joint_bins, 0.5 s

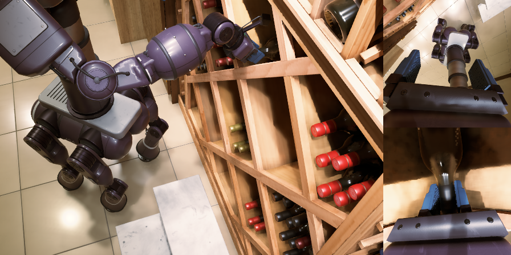R joints 52 12 -50 76 -144 55 16, 662 116 1042, 50 49 -71, 71 -71 1, 29. L joints 139 37 -147 139 110 -20 83, 362 142 1163, 0 0 -100, 0 -100 0, 94. Torso joints 357. Camera 886 -722 1849, -27 51 -81, 89 45 -1

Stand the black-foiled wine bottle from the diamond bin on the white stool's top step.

139 128 130 127 142 148 126 0 128 127 128 128 128 128 129 255 128
